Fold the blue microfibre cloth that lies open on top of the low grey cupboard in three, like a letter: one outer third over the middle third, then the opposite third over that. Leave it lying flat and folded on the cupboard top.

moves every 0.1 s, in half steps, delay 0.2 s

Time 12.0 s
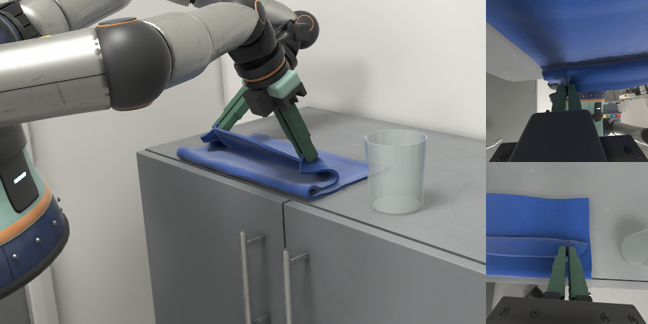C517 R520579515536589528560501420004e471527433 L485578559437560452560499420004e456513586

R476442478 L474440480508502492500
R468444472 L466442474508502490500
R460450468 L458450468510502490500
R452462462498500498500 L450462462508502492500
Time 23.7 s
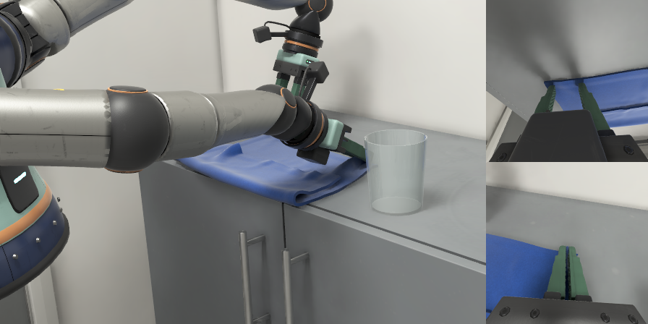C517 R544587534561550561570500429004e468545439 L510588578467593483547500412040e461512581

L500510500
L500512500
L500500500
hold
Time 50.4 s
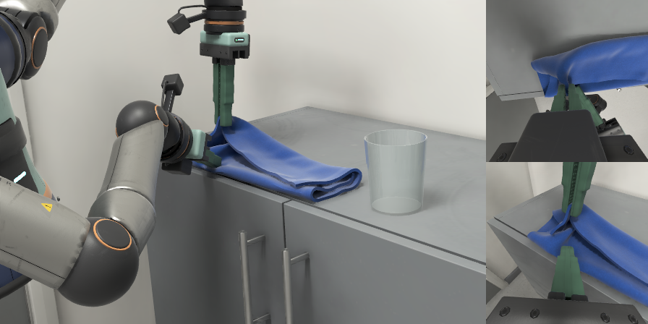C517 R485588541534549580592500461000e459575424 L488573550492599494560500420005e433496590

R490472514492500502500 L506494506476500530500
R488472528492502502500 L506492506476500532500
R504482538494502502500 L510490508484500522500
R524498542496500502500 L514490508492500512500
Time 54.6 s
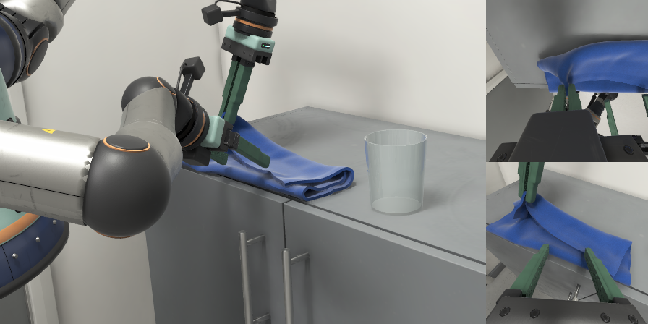C517 R500582520548555568584494446062e471550408 L488573552465594503557524422004e448492580

R516510494 L498502500510500500500
hold
hold
hold
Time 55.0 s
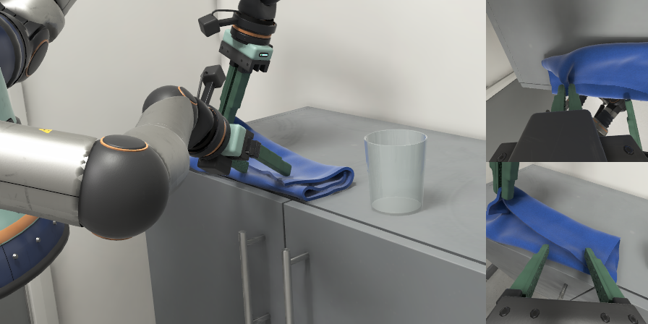C517 R505584518548555568584494445062e471550406 L488574552465593512557531424004e450491578

R500500502500500500483
R500502502502500500500
R502506502502500498500
R502508500
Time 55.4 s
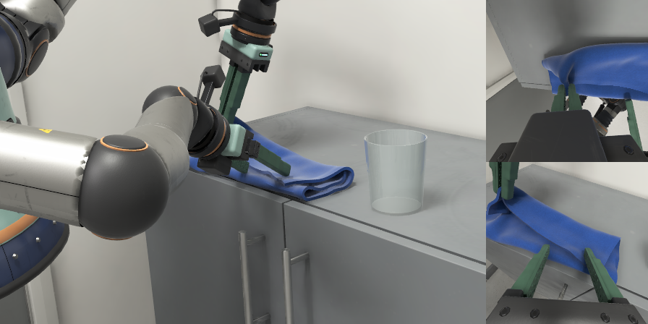C517 R505585518548555568583495445047e471551406 L488574552465593512557531424004e450491578

R500510500
R500510500
R500510500
R500510500
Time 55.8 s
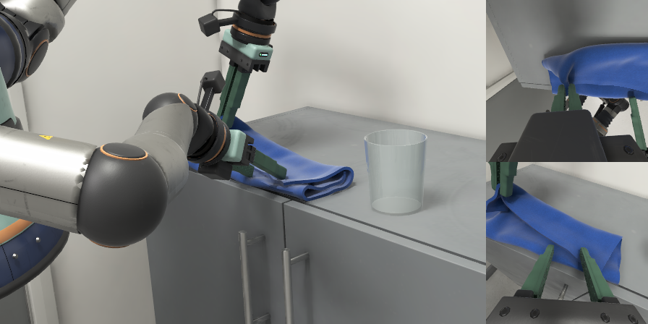C517 R505586518549554568583494445045e470552406 L488574552465593512557531424004e450491578

R500512500
R500512500 L500502500
R500500500 L500500500
hold
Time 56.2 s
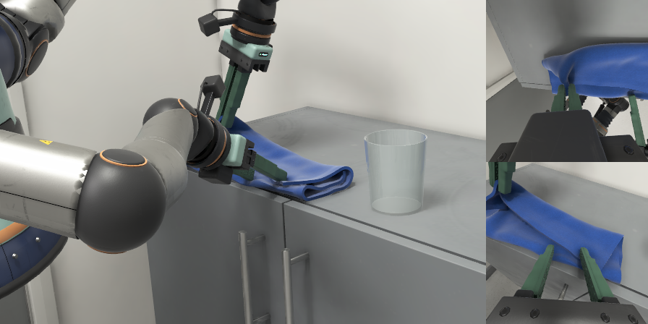C517 R505587518549554569583494445045e470554406 L488574552465593512557531424004e450491578

hold
hold
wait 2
L496506500502500500500
R500504500 L490514500506500498500
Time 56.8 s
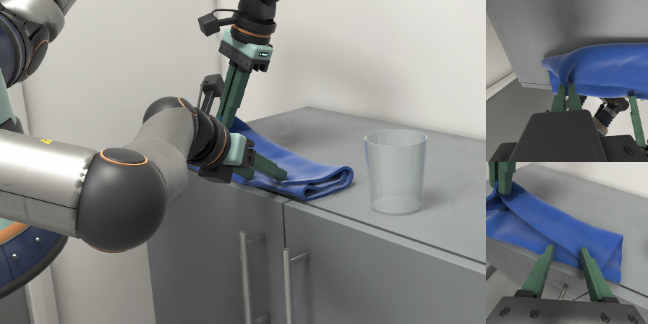C517 R505587518549554568583494445045e470553406 L488574552465593512557531424004e450491578

L488518498508498496500
L488518498506498496500e500506506
L490516500506500498500e500514512
L492512498504500498500e502512508
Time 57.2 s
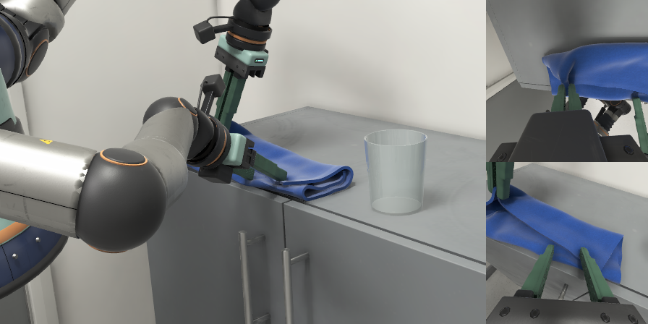C517 R505587518549554568583494445045e470553406 L486577552467593515558533425004e450491578

L496506498e500506504
hold
hold
L500500500
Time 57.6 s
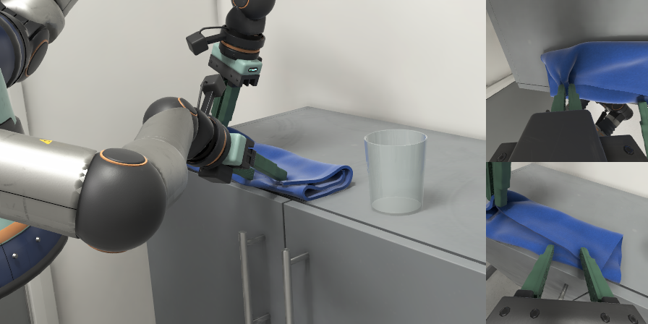C517 R505587518549554568583494445045e470553406 L484579552468593517559534426004e450493579

R500504498500502502528 L502498496500498498500
R506504488500518502500 L510492480488498488500
R510504478500532504500 L518488462476496476500
R508502482500528504500 L518496458470494468500
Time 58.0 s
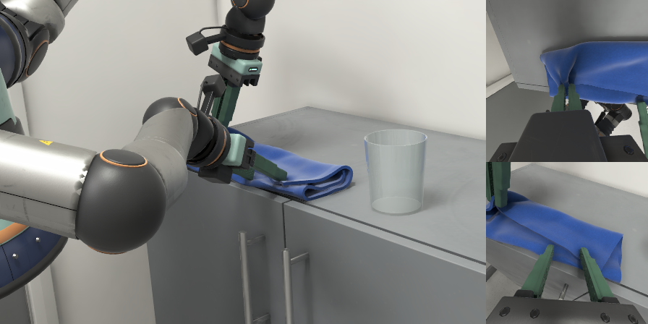C517 R506587516554554564578495438058e470555407 L486578549474596511561525425004e448493581

R506502490500518502500 L514506462468492468500
R506504494 L510516470472492472500
R502504496500504500500 L506522478480494476500
L500522488490498484500
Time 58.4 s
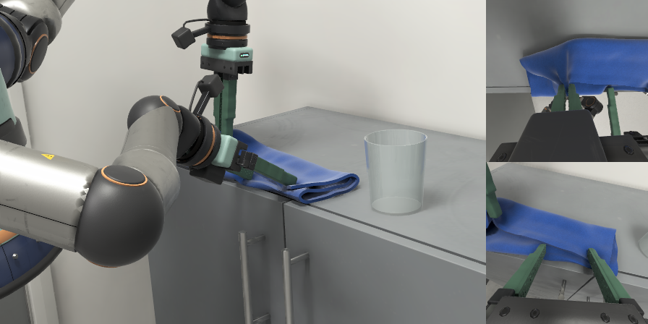C517 R506587515560554558571496430072e469558409 L488580542496599490568495427004e438500591

R502502498 L492522496498500492500
hold
hold
L500500502
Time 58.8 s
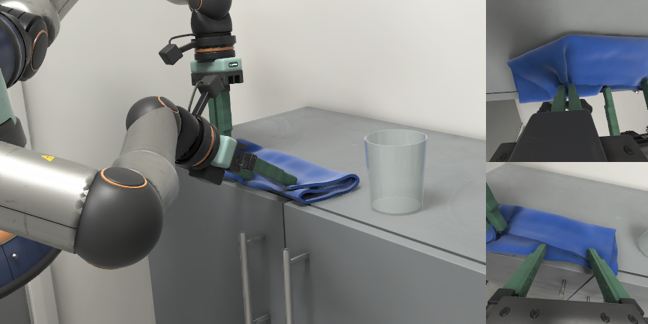C517 R506587514561554558571496430072e469558409 L487583541502599488568490427004e434505594

hold
R502504498500500502507
R504504496 L494498502504498502500
R506504494 L486498502508496502500
R506504496498502500500 L482498502510496502500
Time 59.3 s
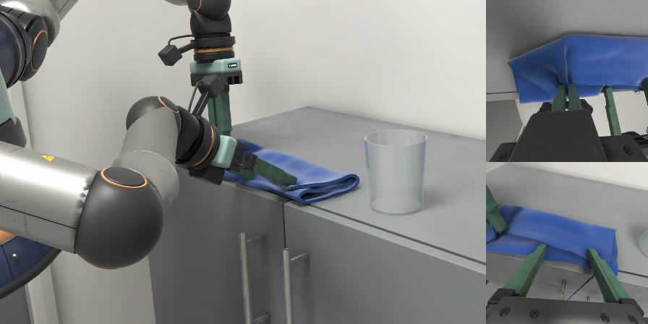C517 R506587514560554558571497430079e469558408 L487583541502599488568490427004e434504594

L482502502510496504500
L486504500508498506500
L490504498506500506500
hold
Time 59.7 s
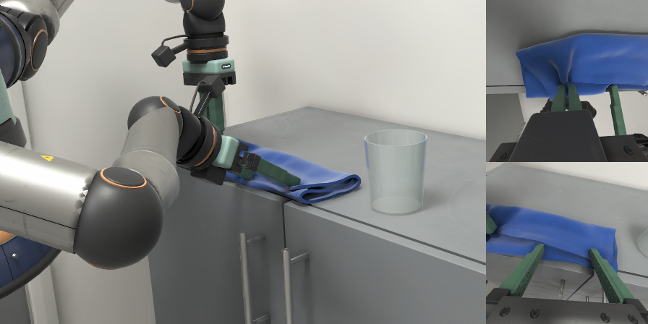C517 R507587514561554558571496430079e469558408 L483583542499600496570497429004e436500592

hold
hold
L498500510500498500540
L496502520500498500540
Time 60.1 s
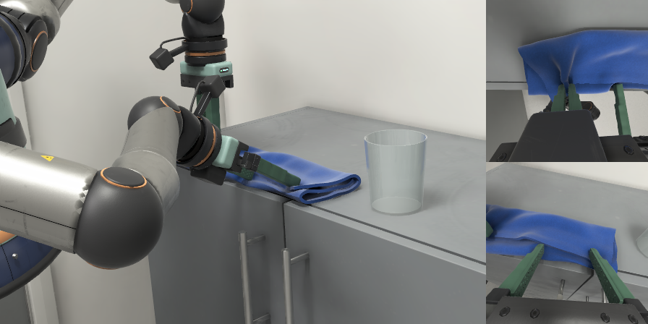C517 R507587514561554558571496430079e469558408 L482583541497600498570500429004e436500591

L498504524500504500537
L502504522500508500500
L502502514
hold
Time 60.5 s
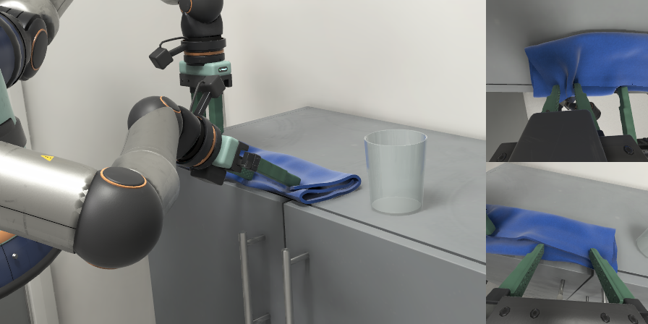C517 R507587514561554558571496430079e469558408 L482584546497600497569500428033e433503594

hold
hold
hold
hold
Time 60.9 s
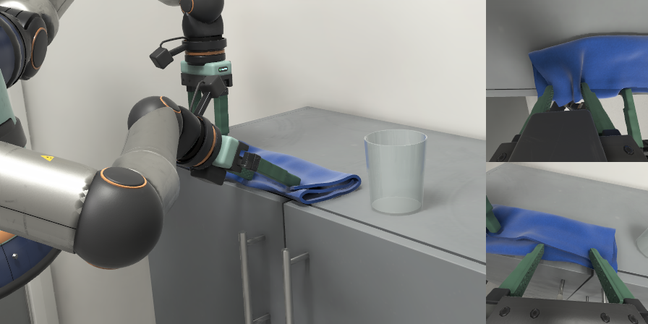C517 R507587514561554558571496430079e469558408 L482584547498600498568500427048e433504594

L504500500502502500491
L506500496504504496500
L508502492504504496500
L506504494502502498500
L506508496
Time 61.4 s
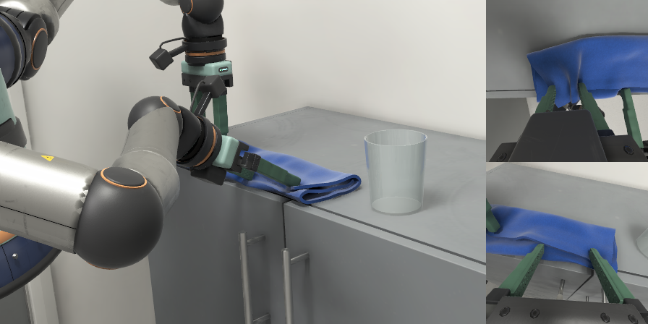C517 R507587514561554558571496430079e469558408 L483584546499600500566500425039e434502593

L504510496
L504510498
L502510500
L500510500
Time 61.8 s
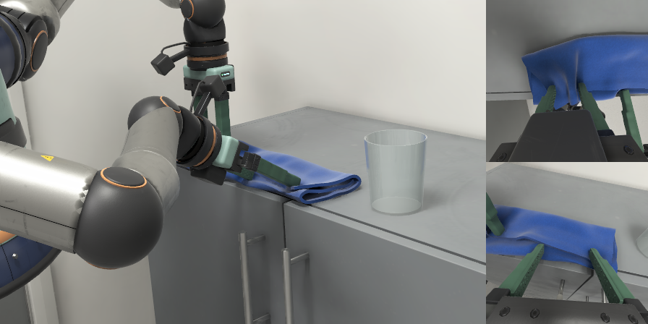C517 R507587514561554558571496430079e469558408 L484586545500600500566500425039e436501592

L500510500
L500510500
R502504498 L500512500
R500500500500500500500 L500500500
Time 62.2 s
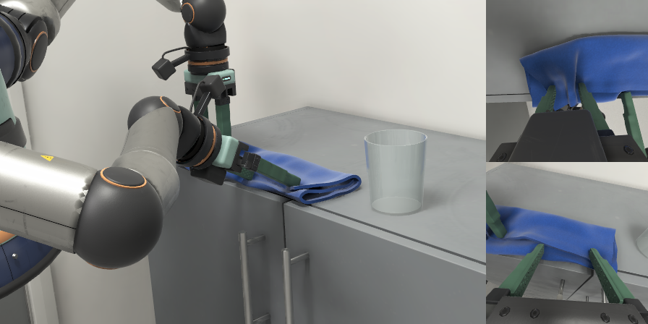C517 R507587514561554558571496430079e469558408 L484587545500600500566500425039e437501592

hold
hold
hold
R502502500
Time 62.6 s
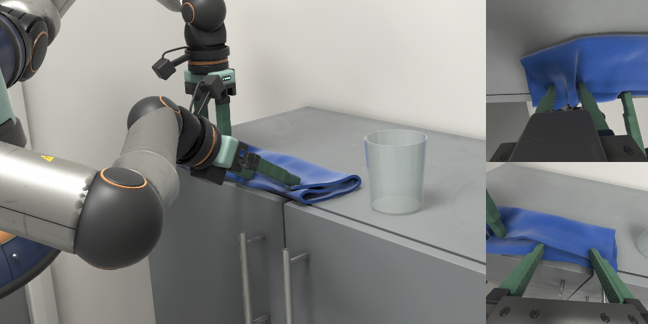C517 R507587514561554558571496430079e469558408 L484587545500600500566500425039e437501592

hold
L500502504500504500538
L498504516498520498500
L496504528498534498500
L498504530500538498500
L500504526500532500500
